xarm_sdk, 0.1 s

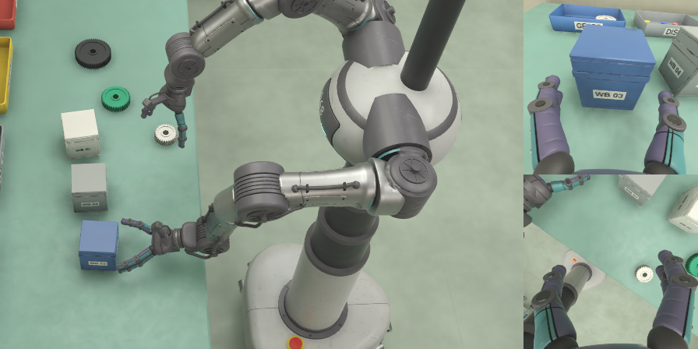R 406 -38 187, 20 17 -97, 66 -76 0, 82, tips 0 -47 96, 8 46 97, -8 46 97. L 484 129 46, 95 -8 -30, -8 -100 0, 83, tips 0 50 96, 8 -49 97, -8 -49 97. Camera 460 884 1415, -15 -55 -82, -99 10 12
right.set_servo_cartesian([406.3, -37.6, 187.3, 179.9, -15.1, 41.0])
right.set_gripper_position(842)
right.move_thumb(0.0, -47.3, 96.2)
right.move_index(7.6, 46.4, 96.6)
right.move_middle(-7.6, 46.4, 96.6)
left.set_servo_cartesian([484.1, 129.4, 45.6, -180.0, -72.4, -4.7])
left.set_gripper_position(850)
left.move_thumb(0.0, 50.0, 96.0)
left.move_index(7.6, -49.3, 96.7)
left.move_middle(-7.6, -49.3, 96.7)

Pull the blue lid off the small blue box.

right.set_servo_cartesian([406.3, -37.8, 187.1, 179.9, -15.1, 41.0])
right.set_gripper_position(840)
right.move_thumb(0.0, -46.7, 96.4)
right.move_index(7.6, 45.9, 97.3)
right.move_middle(-7.6, 45.9, 97.3)
left.set_servo_cartesian([507.4, 127.7, 35.2, -179.8, -72.1, -5.0])
